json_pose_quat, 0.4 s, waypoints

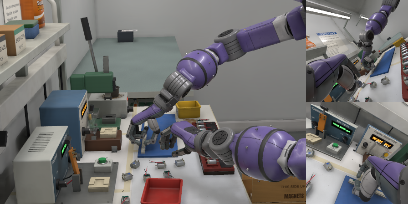R 612 -113 24, 4 13 -99, 100 -8 3, 1, tips 17 35 106, 18 59 108, 6 43 74, -10 40 66. L 513 56 84, 48 -48 -73, -47 57 -68, 10, tips 15 -34 124, 21 -59 126, 4 -59 125, -12 -60 122. Base. Camera 491 1248 570, 6 -96 -28, -100 -5 -3
{"right": {"position": [0.612, -0.113, 0.024], "rotation": [0.033, -0.733, -0.677, -0.057], "gripper": 0.001, "thumb": [0.017, 0.035, 0.106], "index": [0.018, 0.059, 0.108], "middle": [0.006, 0.043, 0.074], "ring": [-0.010, 0.040, 0.066]}, "left": {"position": [0.513, 0.056, 0.084], "rotation": [0.152, -0.325, 0.872, -0.332], "gripper": 0.010, "thumb": [0.015, -0.034, 0.124], "index": [0.021, -0.059, 0.126], "middle": [0.004, -0.059, 0.125], "ring": [-0.012, -0.060, 0.122]}, "base": [0.000, 0.000, 0.000]}

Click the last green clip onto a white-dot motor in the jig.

{"right": {"position": [0.612, -0.113, 0.016], "rotation": [0.034, -0.731, -0.679, -0.059], "gripper": 0.002, "thumb": [0.018, 0.035, 0.106]}, "left": {"position": [0.512, 0.057, 0.084], "rotation": [0.152, -0.326, 0.872, -0.331]}}
